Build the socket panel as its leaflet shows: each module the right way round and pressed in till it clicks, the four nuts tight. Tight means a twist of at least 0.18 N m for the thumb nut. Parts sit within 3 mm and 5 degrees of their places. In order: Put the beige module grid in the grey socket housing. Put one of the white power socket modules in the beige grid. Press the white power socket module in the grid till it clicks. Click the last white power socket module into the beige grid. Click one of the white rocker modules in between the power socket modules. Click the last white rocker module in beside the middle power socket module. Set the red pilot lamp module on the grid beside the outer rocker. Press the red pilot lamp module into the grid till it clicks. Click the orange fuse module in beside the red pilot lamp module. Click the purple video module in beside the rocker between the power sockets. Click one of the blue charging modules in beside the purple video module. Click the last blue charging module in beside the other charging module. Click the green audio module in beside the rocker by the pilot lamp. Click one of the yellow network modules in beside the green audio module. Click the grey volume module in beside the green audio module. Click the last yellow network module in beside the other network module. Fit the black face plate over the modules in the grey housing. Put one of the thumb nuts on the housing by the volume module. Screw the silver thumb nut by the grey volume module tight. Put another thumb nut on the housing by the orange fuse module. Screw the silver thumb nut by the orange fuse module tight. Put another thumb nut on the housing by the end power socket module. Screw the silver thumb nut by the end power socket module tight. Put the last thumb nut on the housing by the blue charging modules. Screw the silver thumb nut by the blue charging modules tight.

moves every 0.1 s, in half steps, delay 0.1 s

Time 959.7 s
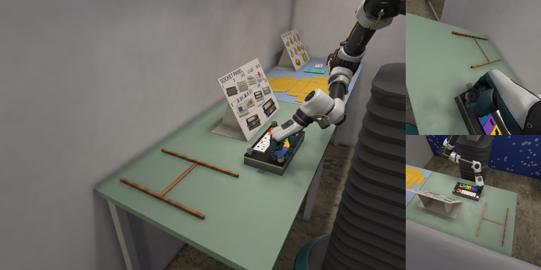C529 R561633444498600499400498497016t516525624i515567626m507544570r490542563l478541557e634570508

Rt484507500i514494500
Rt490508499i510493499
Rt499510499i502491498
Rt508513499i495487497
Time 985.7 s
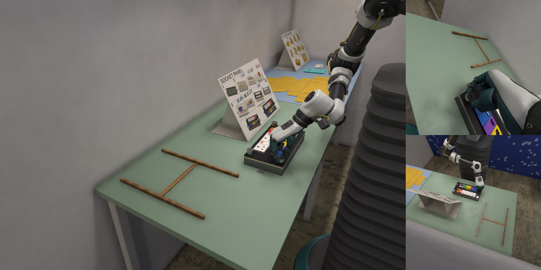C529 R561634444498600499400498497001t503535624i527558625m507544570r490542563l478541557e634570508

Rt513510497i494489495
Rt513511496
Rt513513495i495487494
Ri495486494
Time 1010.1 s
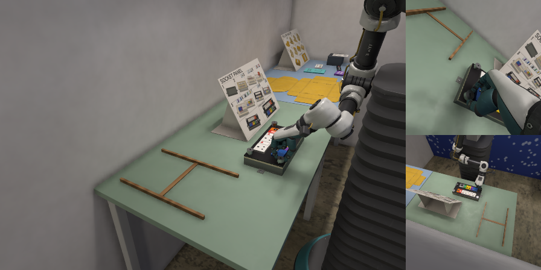C529 R562635445499600501420499560007t515531623i516562625m506545562r490543556l478542551e639583487

hold
Rt513526490
Rt507513496i501488496
Rt500499500i500501500
R499498496t500498500i500502500
Rt501496500i500504500
Rt502488500i500511500m500499503r500499502l500499502
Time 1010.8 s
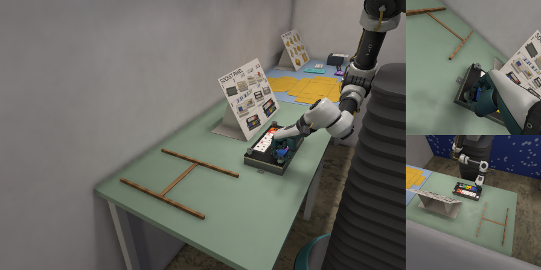C529 R562635445499600500420499560010t514529624i516564625m506545563r490543556l478542551e639583487

Rt502487501i500512500m500499506r500499504l500499503
Rt500492501i499508500r500497505l501498506
Ri499502500m500500506r500499506l500499504
Rt499501500m500500506l500500503
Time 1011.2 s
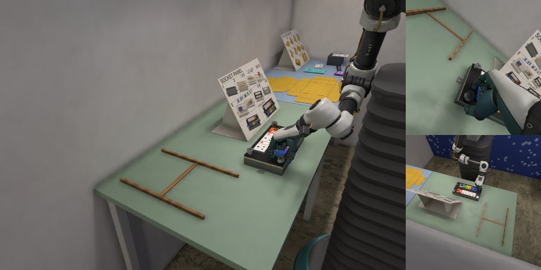C529 R562635445499600500420499560028t515517624i516576625m506544568r490541560l478540554e639583487

Rr500501503l500500502
R499496496t500501500r500500502
R497494495m500500501r500500502
R497490495l500500501
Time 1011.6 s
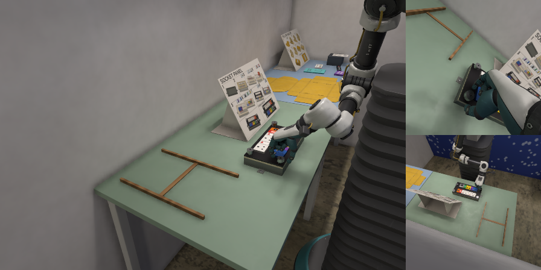C529 R562635445499600500420499560027t515518624i515576625m506544573r490541564l478540558e639583487

R499486496r500500501
R501480496m500500501
R501474496l501499501
R500472498
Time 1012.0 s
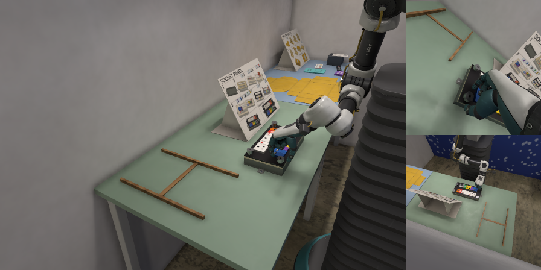C529 R561632445499600500420499560026t515518624i515576625m506544574r490541566l478540559e638583487

R500472498
R500478498
R500486498
hold
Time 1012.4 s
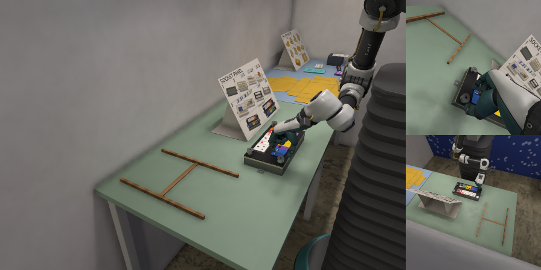C529 R561628445499600500420499560026t515518624i515576625m506544574r490540566l479539560e637583488

hold
R500496498t500499500i500501500
R497486493t500487500i500513500
R492474490500498500500t500475500i500524500
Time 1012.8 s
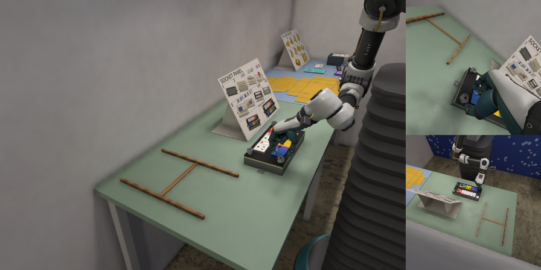C529 R561627445499600500420499560027t515518624i515576625m506544574r490540566l479539560e637583488

R484462480500492500500t500473499i500527498
R477454474500486500500
R470452469500480500500t500492498
R467452466500476500500
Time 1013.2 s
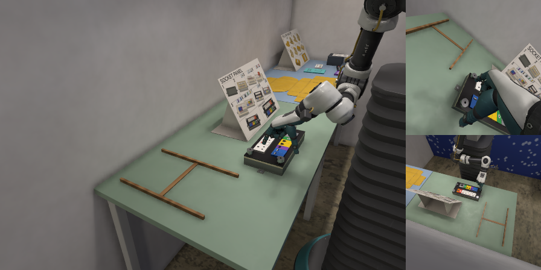C529 R558620441499600500417499555069t515490624i515605624m506544574r490540566l479539560e633584487

R465454464500476500500
R465452462500476500500
R469456464500478500500
R470460469500478500500
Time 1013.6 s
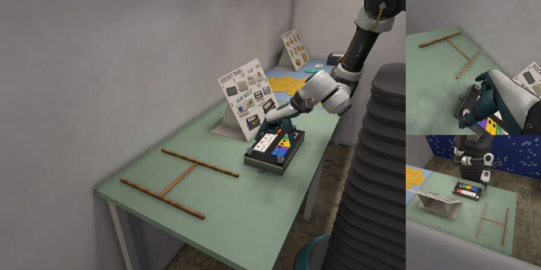C529 R551611435499600500409499541072t515488623i515606624m506544574r490540566l479539560e623585485

R474466472500482500500
R477468474500484500500
R482474478500488500500
R485478482500490500500
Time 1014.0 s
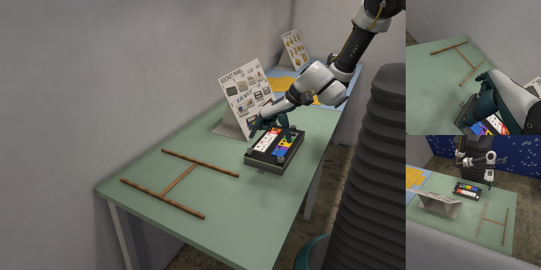C529 R546605430499600500405499530072t515488623i515606624m506544574r490540566l479539560e614585484

R492486488500494500500
hold
hold
hold
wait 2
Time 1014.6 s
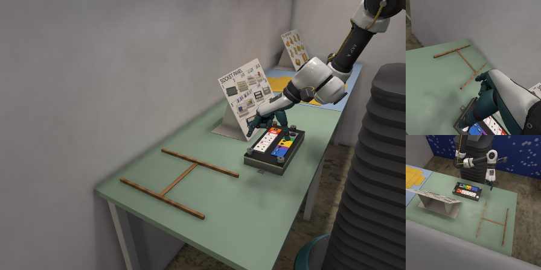C529 R544603429499600500404499526072t515488623i515606624m506544574r490540566l479539560e610585484

R503500497
hold
hold
hold
hold
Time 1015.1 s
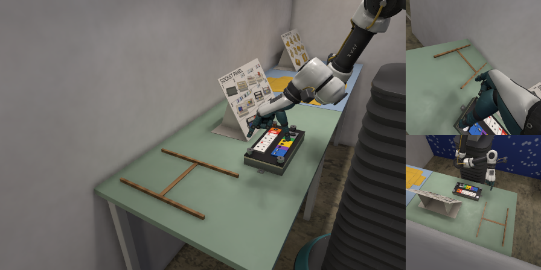C529 R544603429499600500404499526072t515488623i515606624m506544574r490540566l479539560e611585484

hold
hold
hold
hold
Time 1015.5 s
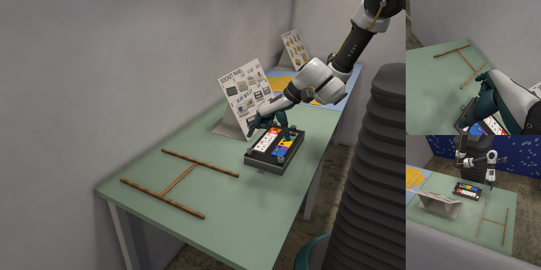C529 R544603429499600500404499526072t515488623i515606624m506544574r490540566l479539560e611585484

hold
hold
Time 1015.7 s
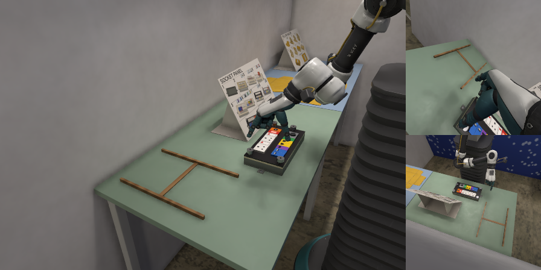C529 R544603429499600500404499526072t515488623i515606624m506544574r490540566l479539560e611585484

hold
hold
hold
hold
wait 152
done
